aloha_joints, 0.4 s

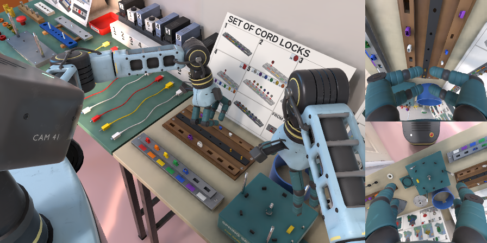R joints 89 1 -73 73 -96 106 161, 471 56 249, 0 0 -100, 0 100 0, 112, tips 19 -66 131, 19 66 131, -19 66 131, -19 -66 131. L joints 32 67 -34 91 -92 78 40, 490 366 84, 14 -34 -93, 88 47 -4, 9, tips 19 13 109, 19 -13 109, -19 -12 109, -19 12 109. Torso joints 680. Base. Camera 158 -196 791, 26 63 -73, 92 -40 -2
[0.564, 1.176, -0.600, 1.587, -1.599, 1.358, 0.693, 0.08, 0.019, 0.013, 0.109, 0.019, -0.013, 0.109, -0.019, -0.012, 0.109, -0.019, 0.012, 0.109, 1.553, 0.016, -1.277, 1.266, -1.681, 1.844, 2.804, 1.00, 0.019, -0.066, 0.131, 0.019, 0.066, 0.131, -0.019, 0.066, 0.131, -0.019, -0.066, 0.131, 0.680, 0.000, 0.000, 0.000]

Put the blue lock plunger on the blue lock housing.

[0.587, 1.161, -0.615, 1.569, -1.624, 1.380, 0.585, 0.08, 0.019, 0.013, 0.109, 0.019, -0.012, 0.109, -0.019, -0.012, 0.109, -0.019, 0.012, 0.109, 1.553, 0.016, -1.277, 1.266, -1.681, 1.844, 2.804, 1.00, 0.019, -0.066, 0.131, 0.019, 0.066, 0.131, -0.019, 0.066, 0.131, -0.019, -0.066, 0.131, 0.680, 0.000, 0.000, 0.000]
